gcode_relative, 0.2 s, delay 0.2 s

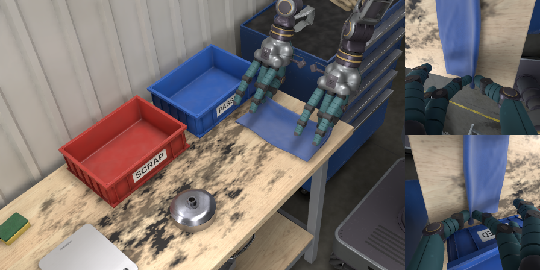R 367 -587 58, 38 0 -93, 93 2 38, 2, tips 0 -21 232, 37 124 232, 0 10 234, -37 124 232. L 361 -319 60, 38 1 -92, -92 0 -38, 2, tips 0 17 232, 37 -125 233, 0 -13 236, -37 -124 232. Camera 1487 323 1304, -46 -54 -70, -69 72 -9

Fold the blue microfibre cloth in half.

T1 G91 G1 X-2.6 Y0.2 Z-2.6 A-0.1 B-0.2 C0.0 S0.0
T2 G91 G1 X-1.6 Y0.8 Z-2.6 A0.2 B-0.7 C-0.3 S0.0
